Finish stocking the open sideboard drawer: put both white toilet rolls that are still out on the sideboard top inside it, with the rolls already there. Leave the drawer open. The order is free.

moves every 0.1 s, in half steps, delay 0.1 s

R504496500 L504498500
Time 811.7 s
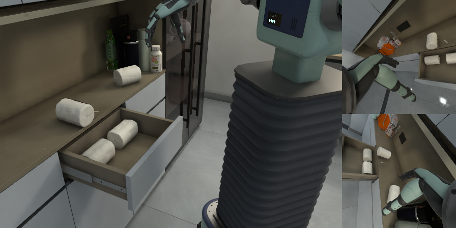C529 R496559555499600499406499466081t513490603i518589604m503589605e566462581 L503545442499600500594501534081t513510603i518411604m503411605e563485387

R504500498e498504500 L502502498
R502512498e496516502 L502510498e499506504
R502524498e496526497 L502524498e499512504
R502536498e496536497 L502536500e496524502
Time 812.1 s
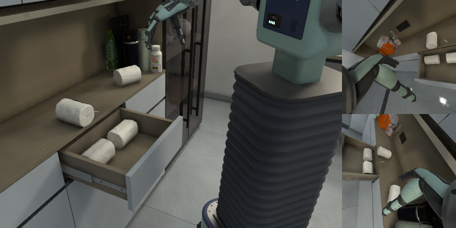C529 R496563555499600499406499466081t513490603i518589604m503589605e565465581 L503548442499600500594501534081t513510603i518411604m503411605e563486388

R502544498e498554514 L502544498e494532503
R502546498e501560522 L502546498e492534501
R504544500e499552512 L502544500e492536501
R504540500e498542498 L504538500e492536499
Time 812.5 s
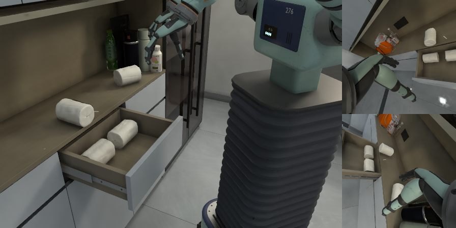C529 R496574555499600499406499466081t513490603i518589604m503589605e565477585 L502559442499600500594501534081t513510603i518411604m503411605e562494388

R504536498e497538492 L504536498e492536497
R504536498e497540494 L504536498e492536499
R504538498502500498500e500546502 L504538498502500498500e492536499
R502536500e502546502 L502538500e490536497
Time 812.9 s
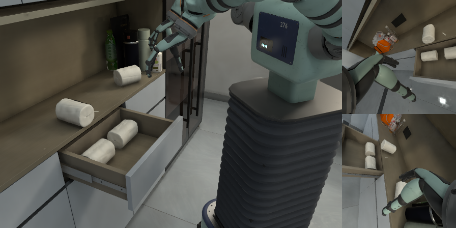C529 R496583554500600500406500466081t513490603i518589604m503589605e565487584 L503569442500600501594500534081t513510603i518411604m503411605e560502387

R502538500500500500500e503548506 L502538500500500500500e490538497
R504538500e497536490 L504536500e490536497
R504536498e499538492 L504536500e490536497
R504534498e501538492 L504534498e490536497
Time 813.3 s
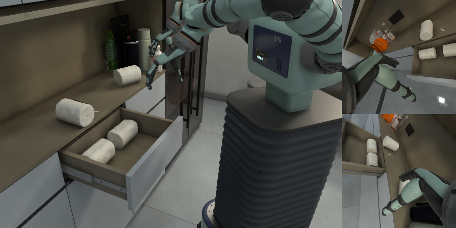C529 R496592555500600500406500466081t513490603i518589604m503589605e566496583 L503578442500600501594500534081t513510603i518411604m503411605e558510386

R504536500e501540494 L504534500e490536497
R504532500e508542497 L504530500e490532497
R504520500e525554509 L504520500e494528497
R504506500500500502500e524540515 L504506500498500502500
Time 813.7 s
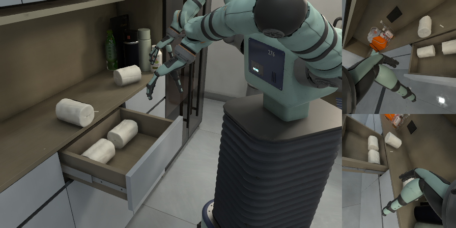C529 R496599555500600500406500466081t513490603i518589604m503589605e569506583 L503585442500600501594500534081t513510603i518411604m503411605e556517385

L504496500
R506494501 L506494499
hold
hold
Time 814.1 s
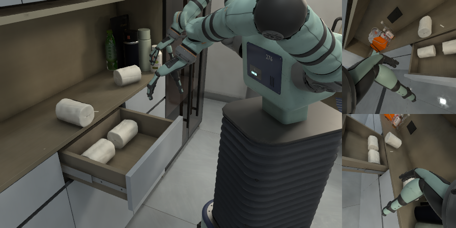C529 R497599555499600500406499466081t513490603i518589604m503589605e571507584 L503584442499600500594501534081t513510603i518411604m503411605e557517386

R500498498
Rt500499500i500502500
Rt500493497i500508496m500505498
Rt500486493i500516491m500512493
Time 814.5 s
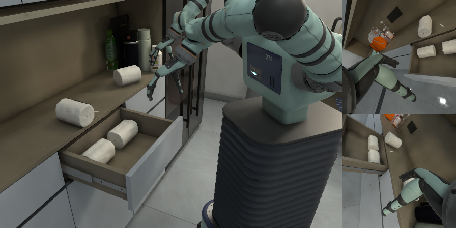C529 R496599554499600500406499466081t512488603i518590604m503590605e570507584 L503584442499600500594501534081t513510603i518411604m503411605e556517386

Rt499483489i500521487m500514491
Rt500485488i500515489m500513490
Rt500491492i500510491m500511492
Ri500506494m500508494
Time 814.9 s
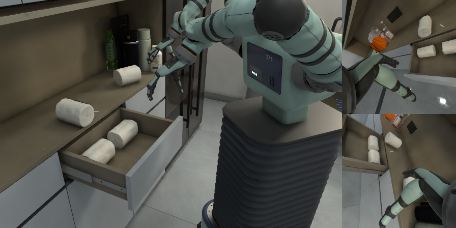C529 R496599555499600500406499466081t512470591i518608594m503606594e570507584 L503584442499600500594501534081t513510603i518411604m503411605e556517386

Rt500499498i500505494 L502498500
Ri500501498
R500496502500504500500 L505498491
R494498503500510500500e488498497 L509496477
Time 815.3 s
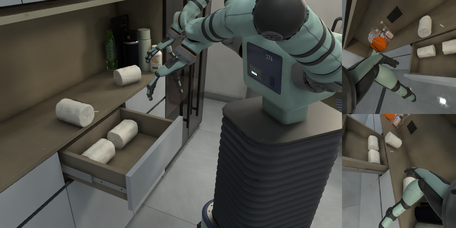C529 R496599555499600500406499467081t512469589i518611590m503611591e570507583 L503584442499600500594501534081t513510603i518411604m503411605e557517385

R490498501500518500500 L515496460
R484496504500524500500e491522521 L520498447
R479496509500528502500 L521500441
R475496511500530502500 L519500441
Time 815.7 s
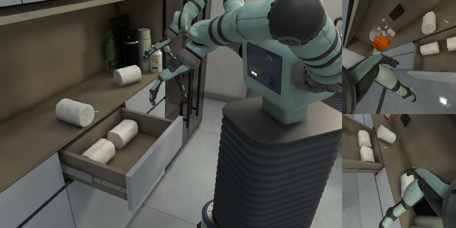C529 R492600556499600500401499484081t512469589i518610590m503611591e568510586 L506584431498600500594501534081t513510603i518411604m503411605e564518376

R473494509500530500500 L521500439
R473494507500528500500 L522500437
R473496507500528502500 L522500437
R471498508500530502500 L521498439
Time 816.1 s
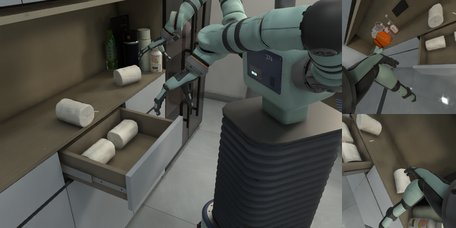C529 R485599558499600499400499506081t512469589i518610590m503611591e563514589 L511585417499600500594501534081t513510603i518411604m503411605e574520366

R471500508500528500500 L521496441
R469500512500528500500 L521496441
R465500512500528502500 L523498441
R463500513502528502500 L523498441
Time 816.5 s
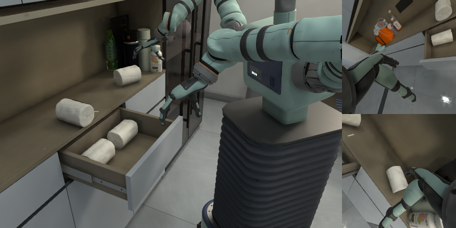C529 R478600561499600499404499528081t512469589i518610590m503611591e555518591 L515585404498600500594501534081t513510603i518411604m503411605e586522358

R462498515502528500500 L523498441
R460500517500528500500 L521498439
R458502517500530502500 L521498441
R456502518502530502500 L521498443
